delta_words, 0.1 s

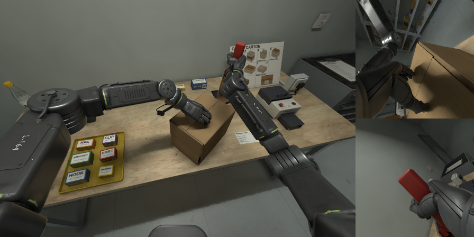R 226 273 612, -36 -4 93, 93 -13 35, 0, tips 18 44 92, 18 32 71, 4 26 69, -7 21 66, -16 29 81. L 88 453 397, 41 82 40, -74 4 67, 70, tips 8 1 104, 15 -82 105, 3 -81 105, -11 -82 103, -23 -82 89. Base. Head 0 49. Camera 1536, 0 75 66, 100 0 0

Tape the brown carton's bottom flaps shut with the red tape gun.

R left 6 down 1 near 6 tipaway 0t501513492i500496493m501498496r500497492l502499499 L right 1 down 5 away 1 tipaway 0 open 1t505501500i503501500m500500500r500500500l500500500 B500500500 E500500
